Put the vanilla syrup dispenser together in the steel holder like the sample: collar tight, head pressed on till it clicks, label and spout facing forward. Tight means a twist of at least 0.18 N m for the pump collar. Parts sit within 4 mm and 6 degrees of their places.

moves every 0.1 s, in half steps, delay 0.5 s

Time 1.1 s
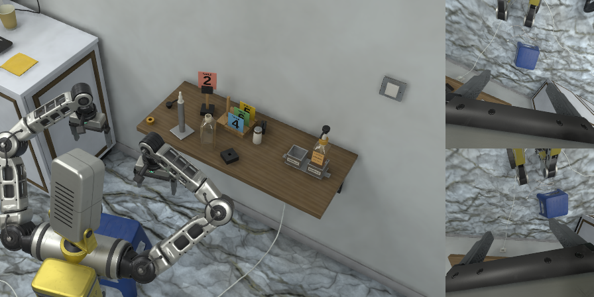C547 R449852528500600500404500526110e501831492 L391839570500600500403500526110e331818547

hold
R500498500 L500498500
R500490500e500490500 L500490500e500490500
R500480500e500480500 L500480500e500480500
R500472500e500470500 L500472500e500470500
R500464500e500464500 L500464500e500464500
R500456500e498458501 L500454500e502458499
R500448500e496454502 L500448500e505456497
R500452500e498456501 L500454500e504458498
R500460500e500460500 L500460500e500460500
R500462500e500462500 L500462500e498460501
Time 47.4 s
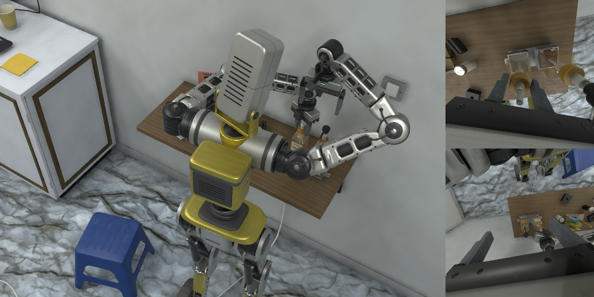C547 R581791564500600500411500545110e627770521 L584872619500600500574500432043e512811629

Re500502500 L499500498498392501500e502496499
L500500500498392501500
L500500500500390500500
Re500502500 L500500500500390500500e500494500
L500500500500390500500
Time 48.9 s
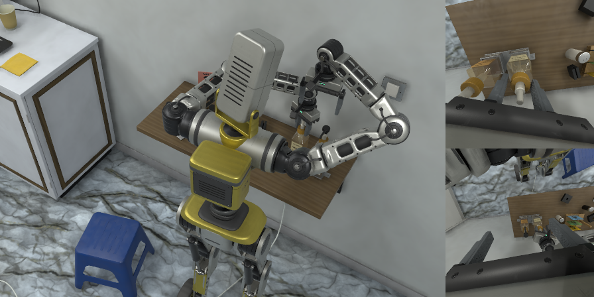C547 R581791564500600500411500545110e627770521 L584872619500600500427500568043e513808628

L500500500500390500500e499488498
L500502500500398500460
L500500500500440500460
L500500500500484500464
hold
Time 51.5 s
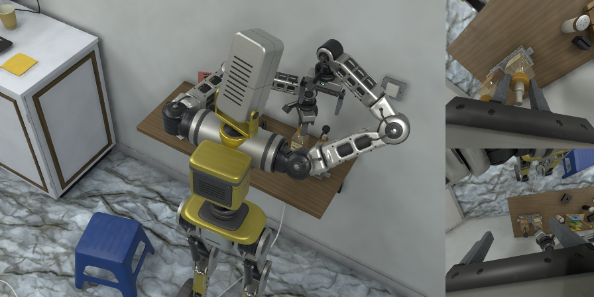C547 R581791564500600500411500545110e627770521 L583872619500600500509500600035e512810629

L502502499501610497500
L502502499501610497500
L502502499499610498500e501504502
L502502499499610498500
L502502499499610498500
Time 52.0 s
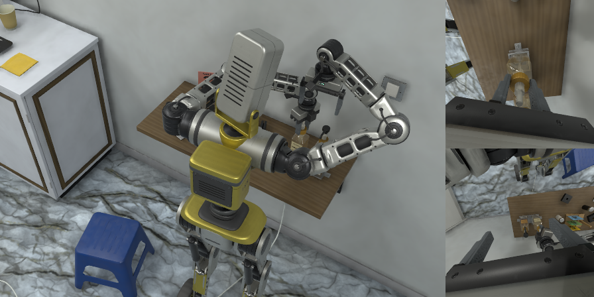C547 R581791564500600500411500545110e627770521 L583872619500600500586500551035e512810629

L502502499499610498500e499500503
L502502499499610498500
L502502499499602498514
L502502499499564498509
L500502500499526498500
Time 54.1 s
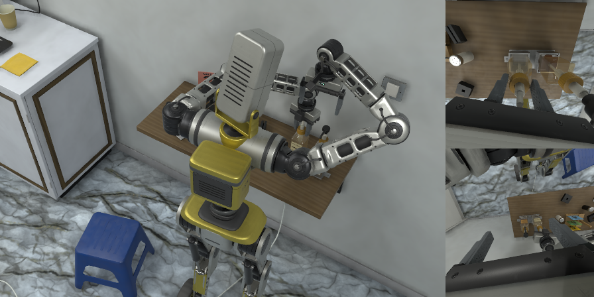C547 R581791564500600500411500545110e627771521 L584873619501600500584499446044e512811629

Re500502500 L500498500500392500500e502494499
L500500500498392501500
L500500500498390501500
Re500500500 L500500500500390500500e502492499
L500500500500390500500
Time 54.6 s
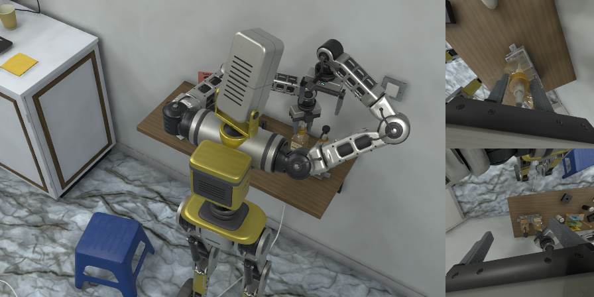C547 R581791564500600500411500545110e627770521 L584873619501600500589499546044e512811629

L500498500500390500500
L500500500500390500500e504496498
L500500500500392500500
L500500500500392500500
L500500500498390501500e497492499
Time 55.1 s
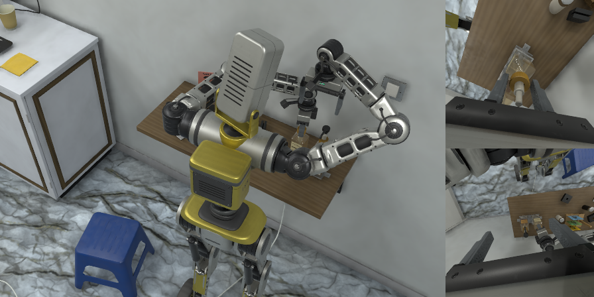C547 R581791564500600500411500545110e627770521 L584873619500600500505500600044e512809629

L500500500498390501500
L500498500500390500500
L500498500500390500500
L500500500500390500500e502492499
L500502500500390500500
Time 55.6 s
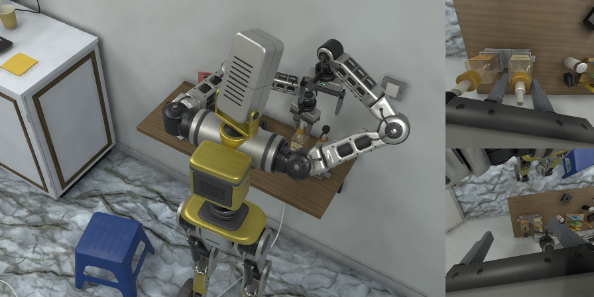C547 R581791564500600500411500545110e627771521 L584873619500600500416500554044e513808628

L500500500500400500460
L498502501500440500460
L500500500500482500460
hold
hold
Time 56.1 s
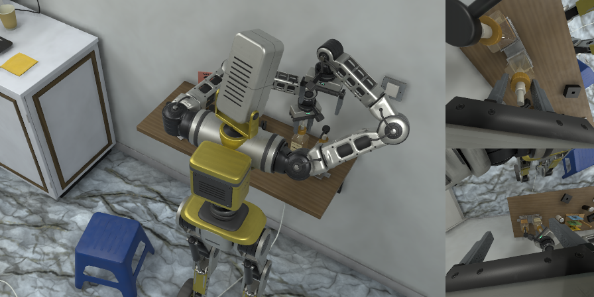C547 R581791564500600500411500545110e627770521 L584872619500600500407500464044e513807628

hold
L500500500500500500490
L500500500500500500490
L500500500500500500490
hold
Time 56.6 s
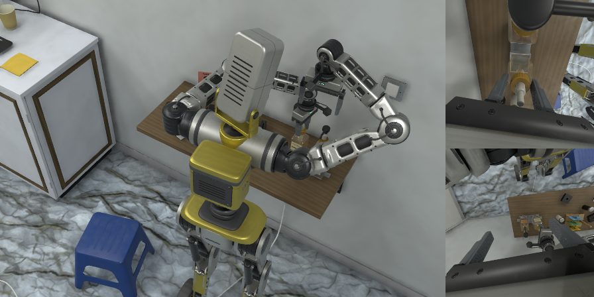C547 R581791564500600500411500545110e627770521 L584873619500600500433500425034e513807628

hold
L500500500500546500500e502498499
L500500500500594500500
L500500500500608500500
L501500502500608500500e500504500
L501500502500610500500
L501502502501610497500
L500502500501610497500e501502502
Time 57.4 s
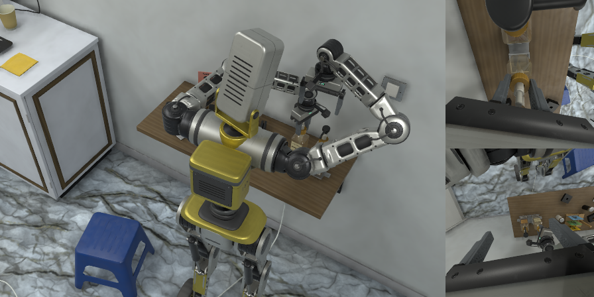C547 R581791564500600500411500545110e627770521 L583873619500600500412500453035e513807628

L500502500500610500500
L502502499500610500500
L502502499500610500500e502506499
L500502500500610500500
L500502500500610500500
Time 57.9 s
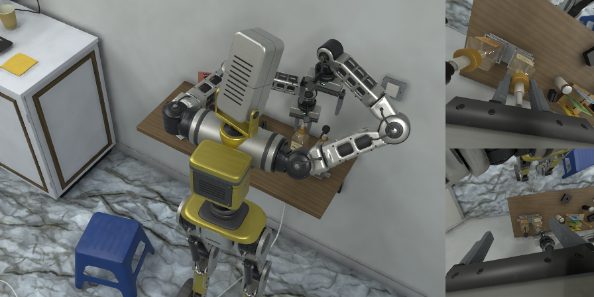C547 R581791564500600500411500545110e627770521 L583873619500600500410500543035e512809628

Re500502500 L500502500500610500500e498500501
L501502502501610497500
L502502499501610497500
L503502501502610499500
L503502501502610499500e500500500
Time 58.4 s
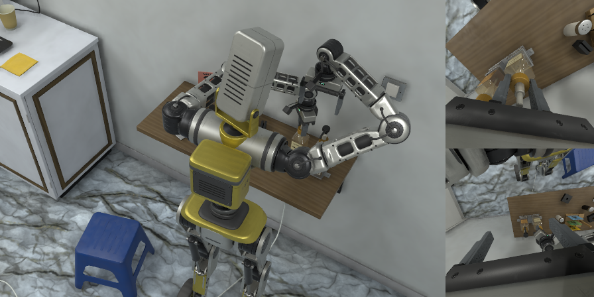C547 R581791564500600500411500545110e627770521 L583873619500600500503500600035e513810629

L503502501502608499500
L502502499501610497500
L500502500499610498500e497502504
L502502499499610498500
L502502499499610498500
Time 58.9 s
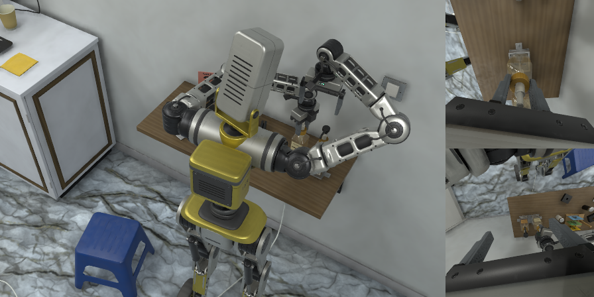C547 R581791564500600500411500545110e627770521 L583873619500600500583500556035e512811629

L502502499499610498500e501498502
L502502499499610498500
L502502499501610497500
L502502499499602498514
L500502500500564500509
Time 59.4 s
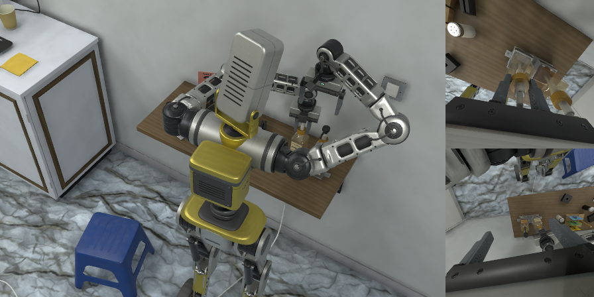C547 R581791564500600500411500545110e627771521 L583873619500600500585500448035e512812629

L500502500500526500500
hold
hold
hold
hold
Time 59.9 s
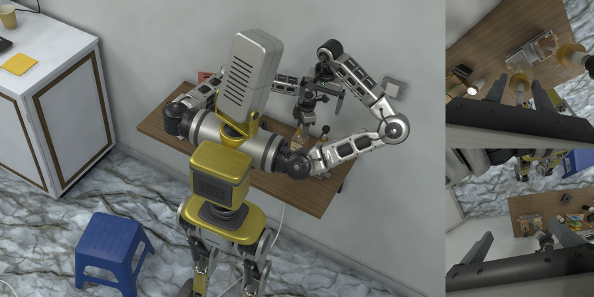C547 R581791564500600500411500545110e627771521 L584873619500600500515500401049e512812629

L500500500500454500500e498490501
L500500500500408500500
L500498500500392500500
L500500500500392500500
L500500500500392500500e498498501
L500500500500390500500
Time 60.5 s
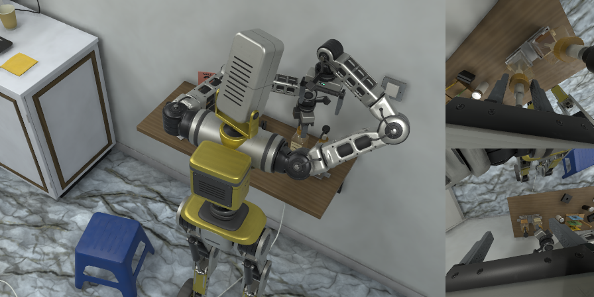C547 R581791564500600500411500545110e627771521 L584874619500600500523500403044e512812629

L500498500500390500500e503494501
L500500500498392501500
L500500500498392501500
L500500500500392500500e503496501
L500500500501392502500
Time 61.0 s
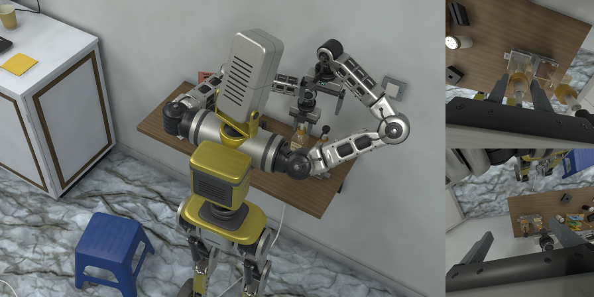C547 R581791564500600500411500545110e627770521 L584873619501600500595499470044e512812629

L500500500500390500500e503494501
L500500500500390500500
L498500501500392500500
Re500502500 L500500500498392501500e500494500
L500500500500392500500
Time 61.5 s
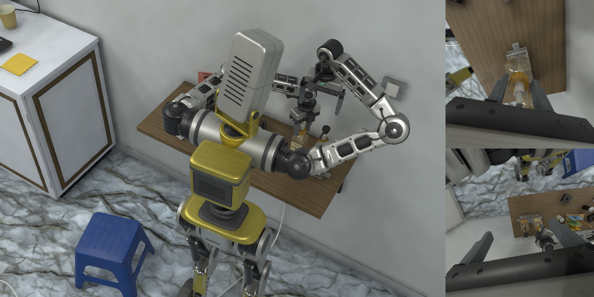C547 R581791564500600500411500545110e627770521 L584873619501600500581499559044e512811629

L500500500500392500500
Re500502500 L500500500500392500500e500494500
L500498500500390500500
L500498500500390500500
L500500500500392500500e502496499
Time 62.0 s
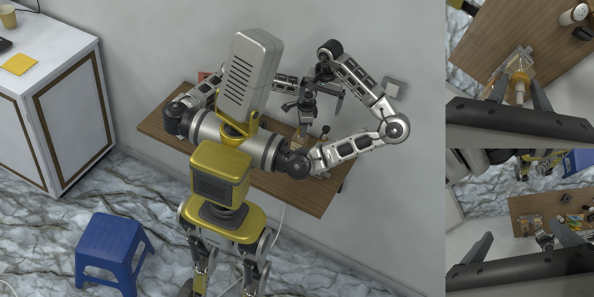C547 R581791564500600500411500545110e627770521 L584873619500600500480500598044e512810628

L500502500500392500500
L500500500499392498500e500490500
L500500500499390498500
L500498500500390500500
L500498500498400501460
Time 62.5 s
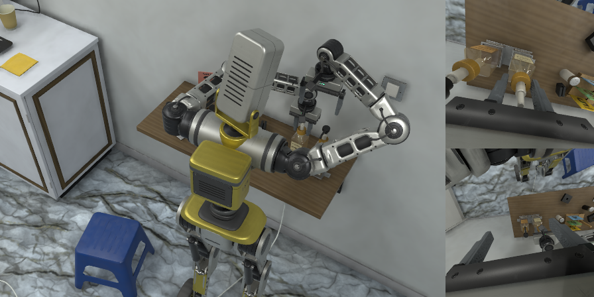C547 R581791564500600500411500545110e627770521 L584873619500600500405500533044e513809628

L500500500500440500460
L500502500500490500460
L500502500500542500490e502498499
L500502500500582500490
L500502500500600500490
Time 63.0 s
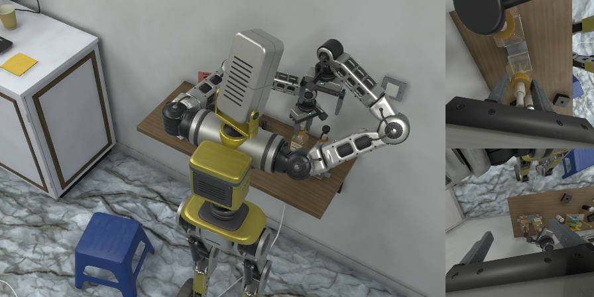C547 R581791564500600500411500545110e627771521 L584873619500600500422500437042e513807628

L500502500500602500500e498504501
L501502502500600500500
L501502502500600500500
L501502502502602499500e498502501
L501502502502602499500
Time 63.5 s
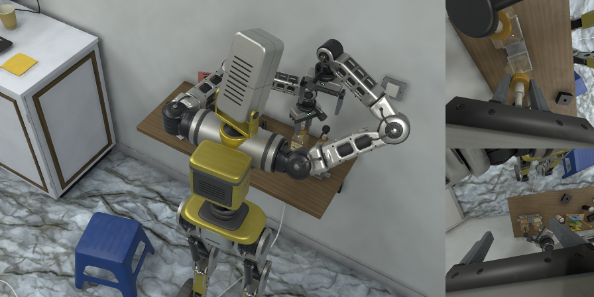C547 R581791564500600500411500545110e627770521 L584873619500600500403500475035e513808628

L501504502500600500500
L500504500500600500500e498504501
L500504500500602500500
L503504501500602500500
L503504501502600499500e502504499
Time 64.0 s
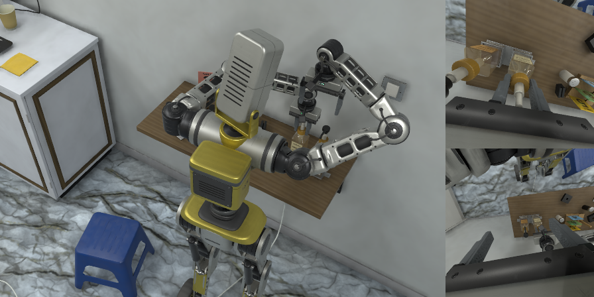C547 R581791564500600500411500545110e627771521 L583873619500600500419500558035e513809628

L502504499502600499500
L500504500500602500500
L501504502500602500500e499504503
L500504500501600497500
L500504500501600497500
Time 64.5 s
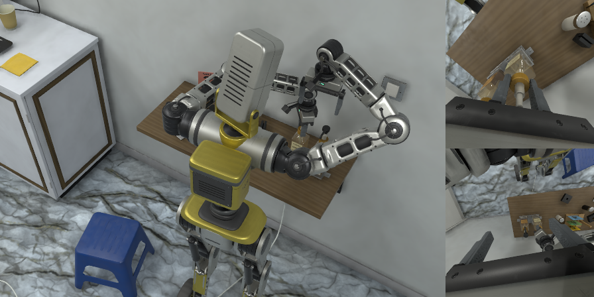C547 R581791564500600500411500545110e627770521 L584873619500600500511500599035e513810628

L502504499500602500500e502500499
L503504501500594500500
L502504499502558499500
L502504499501522497500
hold
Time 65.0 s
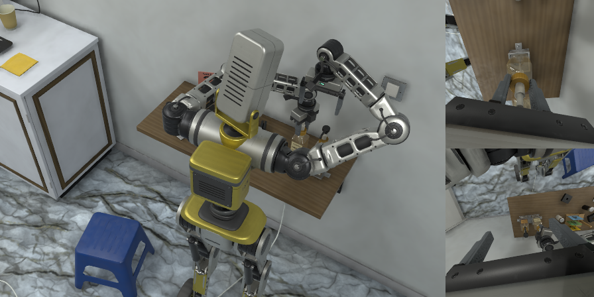C547 R581791564500600500411500545110e627771521 L583873619500600500583500556035e512811629

hold
L502504499500502500522
hold
hold
hold
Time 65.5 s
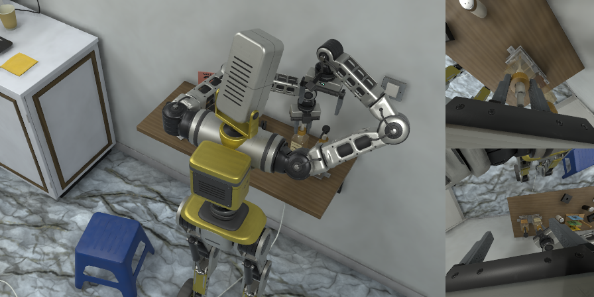C547 R581791564500600500411500545110e627771521 L583874619500600500600500505035e512811629

L500494500
L500478500
L500460500
L500440500
L498428501500500500495e497456499
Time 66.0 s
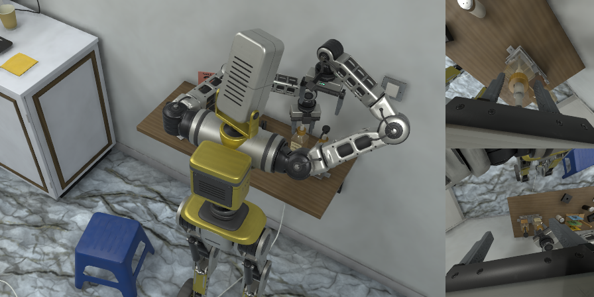C547 R581791564500600500411500545110e627771521 L584874619500600500600500504057e512812629

L494434505500498500500
L482448513500492500500
L456464529500482500500
L431476545500474500500
L414488551498468501500
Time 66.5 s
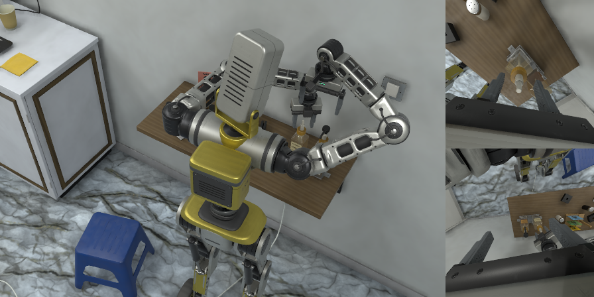C547 R581791564500600500411500545110e627771521 L583861619500600500600500504052e512805629

L406498550498464501500e408492543
L406508548500464500500e404494536
L406512548501464502500e407502528
L406516548499464503500e406510522
L406518548498464501500e407508514
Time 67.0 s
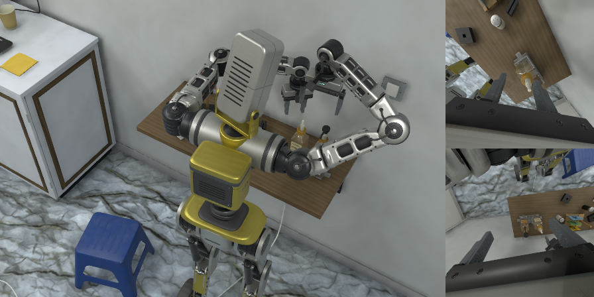C547 R581791564500600500411500545110e627771521 L572852627501600500598499520052e502800635

L407522546500464500500
L407520546501464502500
L407520546499464503500
L407520546500464500500
L407522546500464500500e417508483
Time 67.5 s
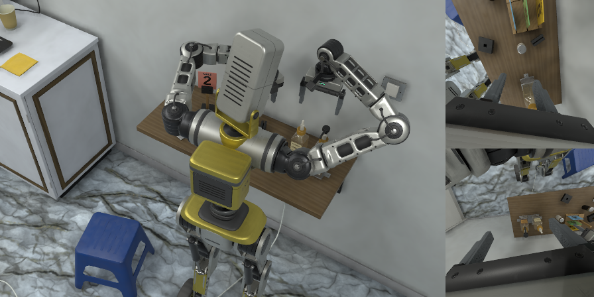C547 R581791564500600500411500545110e627771521 L543856642501600500583499555052e471801645

L405522547499464503500e419506478
L405520547501462502500e426508475
L407522546500462500500
L407520546500464500500
L407520546501464502500
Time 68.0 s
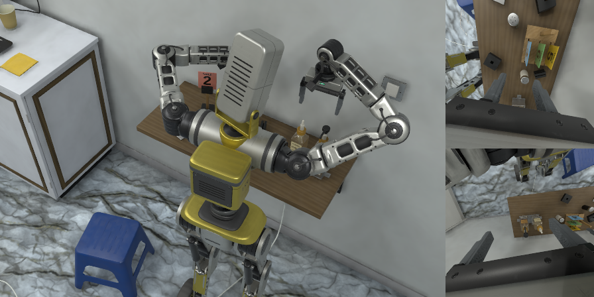C547 R581791564500600500411500545110e627771521 L517861654501600500559499581052e445804643

L409524547501464502500
L412528548500464500500
L416534548500464500500
L419538549500464500500e479506483
L423544549501462502500
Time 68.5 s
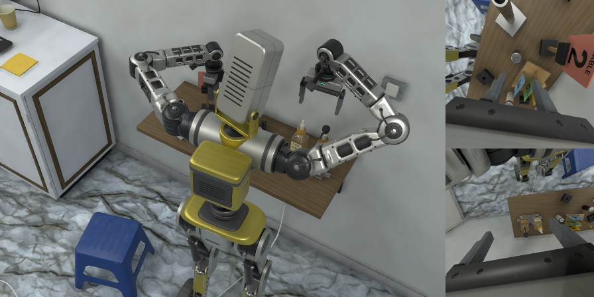C547 R581791564500600500411500545110e627771521 L493867666500600500530500595052e429807637

L430548548501462502500
L434556548500464500500
L439560548500464500500
L443566549501464502500
L451570547503464501500
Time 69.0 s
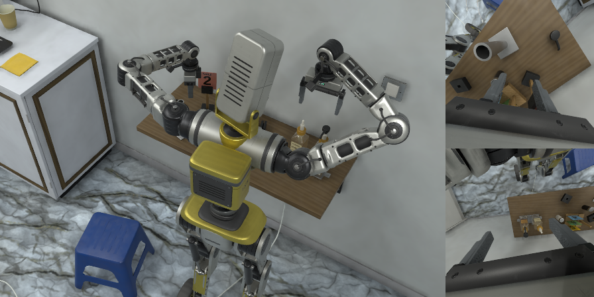C547 R581791564500600500411500545110e627770521 L468877681500600500492500600052e418811629

L462566542502470499500
L471556533502476499500
L482542524501482502500
L492526515501490502500
L497512508502496499500
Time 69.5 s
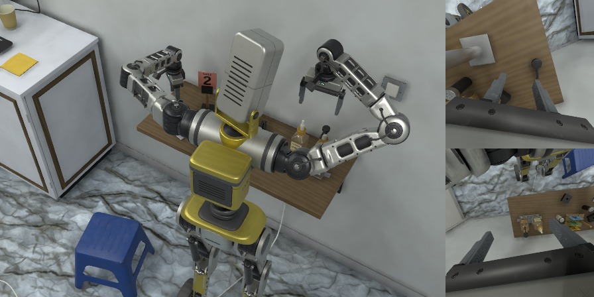C547 R581791564500600500411500545110e627771521 L451894694500600500458500591052e422817632

hold
hold
hold
L497514504500502500500e509502505
L495528504500506500500e517510508
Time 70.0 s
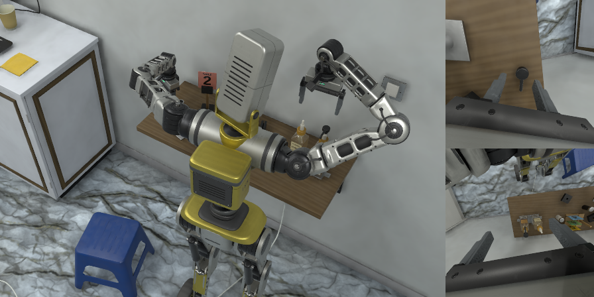C547 R581791564500600500411500545110e627771521 L446905700500600500445500584052e429823635

L497538504500506500500
L496542500
L498534501
L500522500500500500460
L500512500500502500460
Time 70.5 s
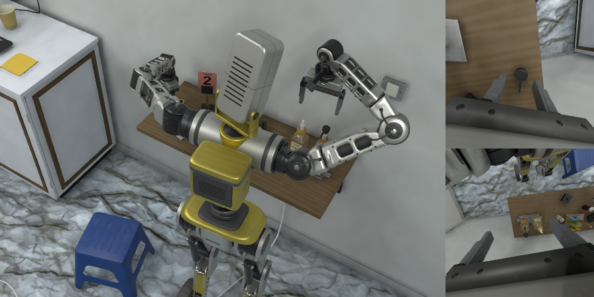C547 R581791564500600500411500545110e627771521 L446908701500600500447500585052e431824636

L500504500500502500460
L500500500500500500490
L500500500500498500490
L500500500500500500490
hold
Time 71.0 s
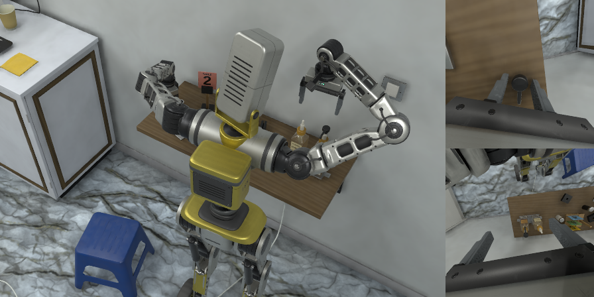C547 R581791564500600500411500545110e627770521 L445915701500600500448500586028e434829637

hold
hold
hold
L500480500
L500454500500506500500
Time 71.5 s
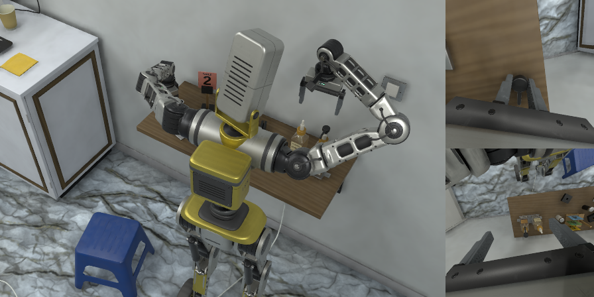C547 R581791564500600500411500545110e627770521 L445915701500600500449500586028e434829637

L498428501500518500500
L500408500500530500500
L502398499500536500500e469446490
L504396498500536500500e473452488
L506400495498536501500e479464488
L512408492498538501500e485470492
L521414488498538501500e490472493
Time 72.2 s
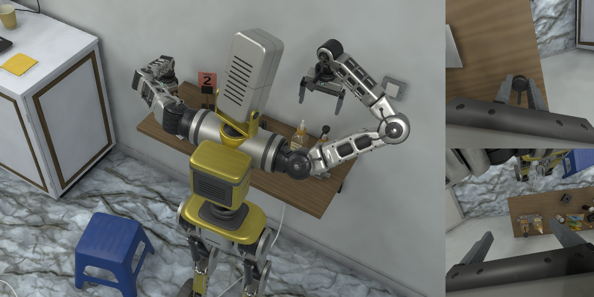C547 R581791564500600500411500545110e627770521 L445903701500600500457500590028e428821635

L528422485500536500500e490476493
L535430481500536500500e492480493
L540436477498538501500e498480496
L546442472498538501500e503480501
L555448468499536498500
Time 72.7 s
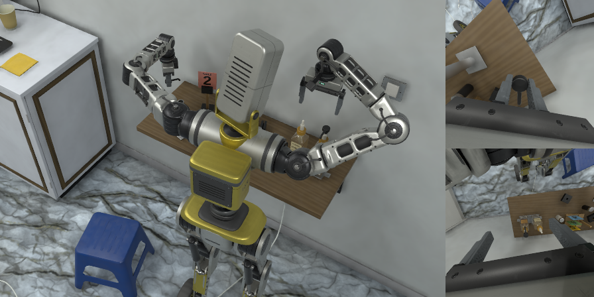C547 R581791564500600500411500545110e627771521 L447878700500600500488500599028e423812633

L563458464499536498500
L567466460498538501500
L576472456498538501500
L584478452499536498500
L586482449499536498500
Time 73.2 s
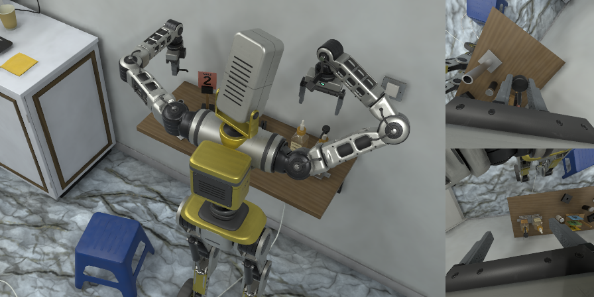C547 R581791564500600500411500545110e627771521 L459858693499600500527500596028e421805631

L589488445498538501500e533484518
L592490446500538500500e541482521
L593488448499536498500e545484521
L592488446499536498500
L592488446500538500500
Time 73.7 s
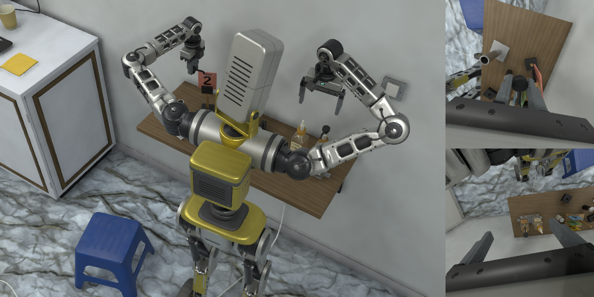C547 R581791564500600500411500545110e627771521 L477850682500600500556500583028e424803633

L594490445500538500500
L594488445499536498500
L592488446497536499500e573484515
L590488447498538501500e582480510
L592488446500538500500
